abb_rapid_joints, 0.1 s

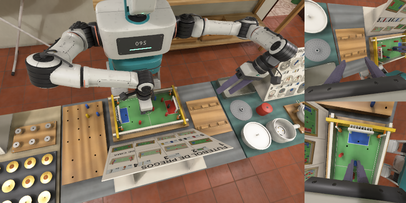R joints 114 18 -107 110 -71 75 -4, 363 -31 26, 0 0 -100, -100 0 0, 12. L joints 99 78 -74 100 115 -105 30, 390 363 139, 1 -34 -94, 0 -94 34, 76. Torso joints 255. Base. Camera 672 -116 747, -43 18 -89, 23 97 8
T_ROB_R: MoveAbsJ [114.2,18.1,-106.6,110.4,-70.5,74.7,-3.8], vmax, fine, tool0;
T_ROB_R: g_MoveTo 12.2;
T_ROB_L: MoveAbsJ [98.9,78.1,-73.9,99.8,115.1,-105.0,29.8], vmax, fine, tool0;
T_ROB_L: g_MoveTo 76.4;
Set_torso [254.8];
Set_base [0.0,0.0,0.0];

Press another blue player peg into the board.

T_ROB_R: MoveAbsJ [113.9,18.0,-107.1,110.5,-71.1,74.3,-3.7], vmax, fine, tool0;
T_ROB_R: g_MoveTo 0.2;
T_ROB_L: MoveAbsJ [98.9,78.0,-73.9,99.7,115.1,-105.0,29.8], vmax, fine, tool0;
